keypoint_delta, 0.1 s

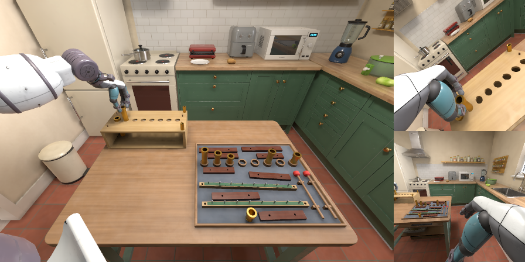R 586 223 -249, -46 83 30, 33 -15 93, 119, tips 21 -13 152, 30 130 154, 6 130 155. L -364 377 679, -1 100 0, -14 0 -99, 22, tips 21 -35 153, 34 -78 154, 9 -78 154. Base. Head 40 38. Camera 1375, 0 61 79, 100 0 0

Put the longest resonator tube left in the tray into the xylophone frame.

R500500500t500500500i500500500m500500500 L501537500502500514498500485t501487497i499506498m500507497 B500500500
